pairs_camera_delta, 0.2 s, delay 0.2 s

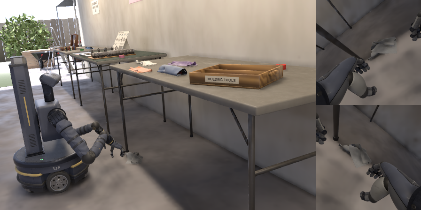R -328 405 2435, -3 96 29, 90 -10 43, 56, tips 15 12 125, 21 82 126, 4 83 125, -12 83 122, -28 85 109. L -419 362 2618, 4 99 13, -91 9 -41, 56, tips 15 -12 124, 21 -83 126, 4 -83 126, -13 -83 121, -27 -84 110. Base. Camera 1086, -8 -97 -25

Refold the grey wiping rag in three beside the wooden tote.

R: position x=+18 y=+1 z=+29 rotation rx=-0.1 ry=-10.7 rz=-3.9 grip=+1 thumb thumb_x=+0 thumb_y=+0 thumb_z=+0 index index_x=+0 index_y=+0 index_z=+0 middle middle_x=+0 middle_y=+0 middle_z=+0 ring ring_x=+0 ring_y=+1 ring_z=+0 | L: position x=+0 y=+0 z=+0 grip=+1 thumb thumb_x=+0 thumb_y=+0 thumb_z=+0 index index_x=+0 index_y=+0 index_z=+0 middle middle_x=+0 middle_y=+1 middle_z=+0 ring ring_x=+0 ring_y=+0 ring_z=+0 | base forward=+0 left=+0 turn_left=+0.0
